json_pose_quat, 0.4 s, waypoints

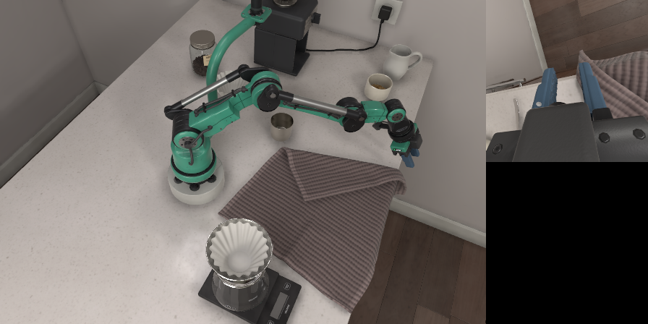R 477 262 81, 48 17 -86, -8 -97 -23, 24. Camera 366 -446 841, -27 53 -80, 89 46 0
{"arm": {"position": [0.477, 0.262, 0.081], "rotation": [0.103, -0.962, 0.068, -0.244], "gripper": 0.024}}

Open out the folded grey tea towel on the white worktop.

{"arm": {"position": [0.390, 0.186, 0.088], "rotation": [0.061, -0.980, -0.124, -0.140]}}
